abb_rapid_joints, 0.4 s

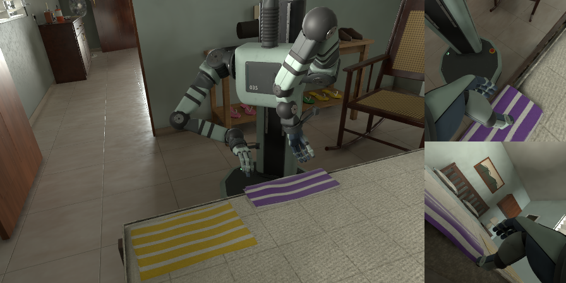R joints 48 26 60 119 -76 32 -158, 399 47 45, 61 43 -67, 56 36 74, 60, tips 13 3 104, 18 76 106, 4 76 105, -10 76 102. L joints 133 5 34 144 39 -12 -113, 258 223 70, 30 64 -70, 68 37 63, 59, tips 12 -4 104, 18 -75 105, 3 -76 105, -11 -76 102. Torso joints 441. Camera 1214 375 636, -77 -44 -47, -47 88 -7
T_ROB_R: MoveAbsJ [47.8,25.8,60.1,119.5,-75.8,31.9,-157.9], vmax, fine, tool0;
T_ROB_R: g_MoveTo 60.2;
T_ROB_R: Set_thumb [12.8,2.9,104.3];
T_ROB_R: Set_index [17.5,75.7,105.6];
T_ROB_R: Set_middle [3.8,75.8,105.4];
T_ROB_R: Set_ring [-10.2,76.0,102.5];
T_ROB_L: MoveAbsJ [133.2,5.1,34.1,144.2,39.0,-12.1,-112.9], vmax, fine, tool0;
T_ROB_L: g_MoveTo 59.2;
T_ROB_L: Set_thumb [12.1,-3.7,104.3];
T_ROB_L: Set_index [17.6,-75.4,105.1];
T_ROB_L: Set_middle [3.1,-75.6,105.3];
T_ROB_L: Set_ring [-10.7,-75.8,102.2];
Set_torso [441.5];

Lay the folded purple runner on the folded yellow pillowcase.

T_ROB_R: MoveAbsJ [37.2,22.1,68.5,111.6,-73.9,27.0,-161.1], vmax, fine, tool0;
T_ROB_R: Set_thumb [12.9,2.6,104.5];
T_ROB_R: Set_index [17.5,75.9,105.5];
T_ROB_R: Set_middle [3.3,76.4,105.3];
T_ROB_R: Set_ring [-10.3,76.3,102.5];
T_ROB_L: MoveAbsJ [120.2,-5.1,37.1,143.1,45.7,-2.1,-101.5], vmax, fine, tool0;
T_ROB_L: g_MoveTo 59.6;
T_ROB_L: Set_thumb [12.2,-3.4,104.3];
T_ROB_L: Set_index [17.5,-75.6,105.1];
T_ROB_L: Set_middle [3.1,-75.8,105.3];
T_ROB_L: Set_ring [-10.6,-76.0,102.2];
